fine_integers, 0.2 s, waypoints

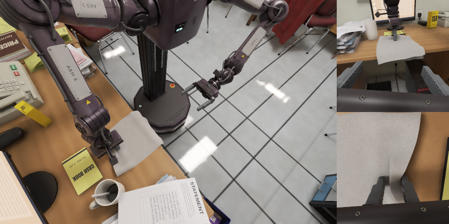R 311 -536 13, 0 3 -100, 0 -100 -3, 30. L 359 -128 90, -8 -98 -17, -98 11 -17, 110. Camera 577 -499 712, -33 34 -88, 64 77 6
31097,-53639,1299,-31080,-55,47,3005,35868,-12800,8992,11639,-15128,11819,11000

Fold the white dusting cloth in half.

31075,-53427,1184,-31080,-59,59,2708,35870,-12812,8988,11641,-15126,11816,11000
